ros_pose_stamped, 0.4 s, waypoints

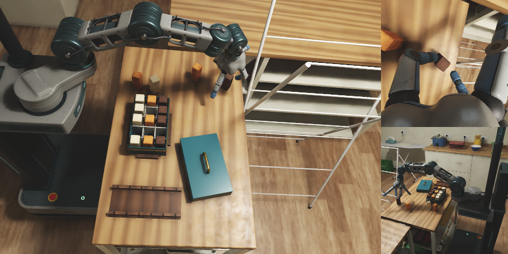R 744 183 99, 18 26 -95, 82 -57 0, 49, tips 0 -34 157, 124 0 138, 0 34 157, -124 0 138. Base. Camera 492 -594 1011, 9 49 -87, 100 0 10
pose: {position: {x: 0.7436, y: 0.1831, z: 0.0989}, orientation: {x: -0.875, y: -0.457, z: -0.141, w: 0.075}}
gripper: {position: 0.0490}
thumb: {thumb_x: 0.0000, thumb_y: -0.0340, thumb_z: 0.1572}
index: {index_x: 0.1243, index_y: 0.0000, index_z: 0.1378}
middle: {middle_x: 0.0000, middle_y: 0.0339, middle_z: 0.1570}
ring: {ring_x: -0.1243, ring_y: 0.0000, ring_z: 0.1378}
base: {forward: 0.0000, left: 0.0000, turn_left: 0.000}

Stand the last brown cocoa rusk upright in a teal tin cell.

pose: {position: {x: 0.7448, y: 0.1818, z: 0.0770}, orientation: {x: -0.873, y: -0.461, z: -0.141, w: 0.075}}
gripper: {position: 0.0492}
thumb: {thumb_x: 0.0000, thumb_y: -0.0345, thumb_z: 0.1570}
index: {index_x: 0.1247, index_y: 0.0000, index_z: 0.1374}
middle: {middle_x: 0.0000, middle_y: 0.0340, middle_z: 0.1570}
ring: {ring_x: -0.1246, ring_y: 0.0000, ring_z: 0.1375}
